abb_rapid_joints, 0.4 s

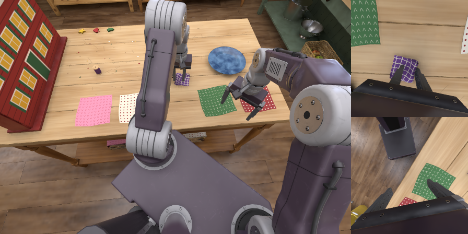R joints -36 36 89 0 55 36, 403 58 108, 0 0 -100, 0 100 0, 110. L joints 28 47 92 0 41 6, 434 386 17, 0 0 -100, -57 82 0, 36. Torso joints 607. Camera -11 41 698, 34 28 -90, 64 -77 0
T_ROB_R: MoveAbsJ [-35.6,36.1,88.6,0.0,55.3,35.6], vmax, fine, tool0;
T_ROB_R: g_MoveTo 110.0;
T_ROB_L: MoveAbsJ [28.0,46.8,92.0,0.2,41.0,6.4], vmax, fine, tool0;
T_ROB_L: g_MoveTo 35.9;
Set_torso [607.2];

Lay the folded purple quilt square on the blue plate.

T_ROB_R: MoveAbsJ [-35.6,36.2,88.4,0.0,55.4,35.6], vmax, fine, tool0;
T_ROB_L: MoveAbsJ [25.7,47.5,90.9,-0.3,41.4,9.0], vmax, fine, tool0;
T_ROB_L: g_MoveTo 14.4;
